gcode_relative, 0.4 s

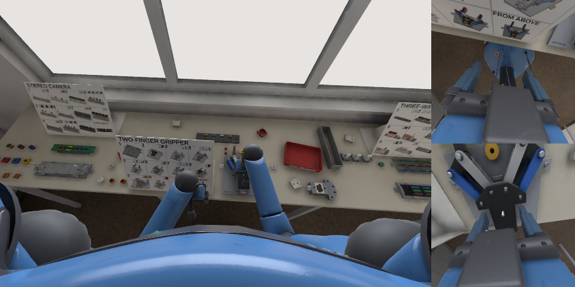R 409 -128 75, 0 0 -100, -3 -100 0, 70. L 283 98 112, 0 0 -100, -4 -100 0, 94. Base. Camera 98 2 886, 51 1 -86, 2 -100 0

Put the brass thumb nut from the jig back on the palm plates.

T1 G91 G1 X24.4 Y-0.4 Z17.8 A0.0 B-0.1 C17.8 S33.6
